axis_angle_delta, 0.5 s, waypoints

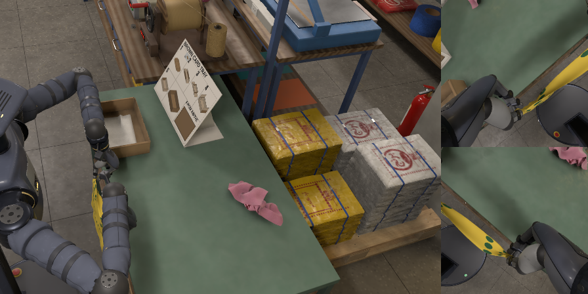R 335 -157 954, -50 0 -87, 86 14 -49, 0, tips 14 32 125, 21 48 125, 5 46 125, -10 43 56, -22 42 51. L 335 76 953, -49 0 -87, -86 14 49, 0, tips 15 -31 123, 23 -43 123, 6 -43 123, -10 -43 56, -22 -42 51. Base. Camera 226 -1038 2270, 32 62 -72, 93 -36 11

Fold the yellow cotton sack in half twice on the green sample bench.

right position: 8.9 0.0 -4.2; rotation: 0.01 -1.00 -0.05 15.5; thumb: 0.4 2.7 -1.0; index: -0.2 -1.2 -0.6; middle: 0.0 -1.0 -0.6; ring: 0.0 0.0 0.0; little: 0.0 0.0 0.0
left position: 8.9 0.1 -4.1; rotation: 0.02 -1.00 0.04 15.5; thumb: 0.2 -1.8 -0.6; index: -0.3 0.7 -0.3; middle: -0.1 0.7 -0.4; ring: 0.0 0.0 0.0; little: 0.0 0.0 0.0
base: 0.0 0.0 0.0
